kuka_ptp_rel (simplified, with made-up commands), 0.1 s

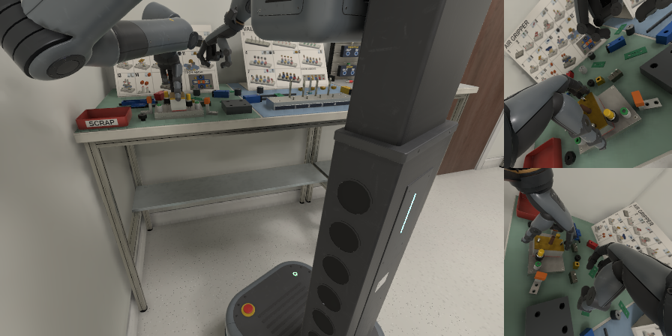R joints 100 59 -104 111 -116 39 -118, 511 -29 987, 1 1 -100, 89 46 1, 21, tips 17 21 108, 26 72 109, 6 44 75, -13 40 67. L joints 24 53 -48 123 29 -65 44, 521 116 920, -1 0 -100, -92 38 1, 94, tips 17 8 123, 29 -102 125, 6 -103 124, -13 -40 67. Torso joints 711. Base. Camera -278 454 1104, 68 -55 -48, -63 -78 1

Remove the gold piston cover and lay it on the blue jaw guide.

R: GRIP(20.4)
L: PTP_REL {A1 0.02, A2 -0.02, A3 -0.01, A4 -0.08, A5 0.02, A6 0.04, A7 -0.03}
